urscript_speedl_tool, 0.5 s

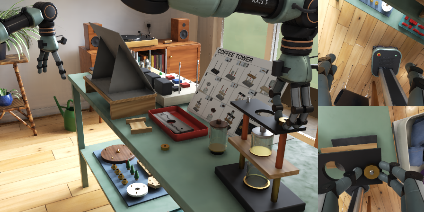R 280 283 662, 0 100 0, 24 0 -97, 30, tips 0 -26 146, 12 23 147, -12 20 147. L -426 332 1253, 0 100 0, 77 0 -64, 126, tips 0 75 145, 12 -74 147, -12 -74 147. Base. Camera 525, 0 36 93, 100 0 0

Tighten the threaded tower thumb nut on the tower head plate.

speedl(in_tool([0.000, 0.000, 0.000, 0.00, 0.00, 0.00]), a=5) # right
rq_move(239) # right
set_thumb([0.000, 0.031, -0.011]) # right
set_index([0.000, -0.024, -0.007]) # right
set_middle([0.000, -0.024, -0.009]) # right
speedl(in_tool([0.000, 0.000, 0.000, 0.00, 0.00, 0.00]), a=5) # left
rq_move(0) # left
set_thumb([0.000, 0.000, 0.000]) # left
set_index([0.000, 0.000, 0.000]) # left
set_middle([0.000, 0.000, 0.000]) # left
set_base([0.000, 0.000, 0.000])
